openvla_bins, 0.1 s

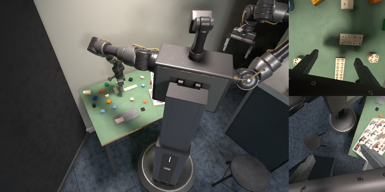R 507 -246 1070, -13 77 62, -84 -42 35, 110. L -206 -78 1655, -1 65 76, -30 -72 62, 86. Base. Camera 2022, 1 -65 -76

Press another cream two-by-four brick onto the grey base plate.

128 128 128 128 128 128 255 117 127 133 128 121 120 200 128 128 128
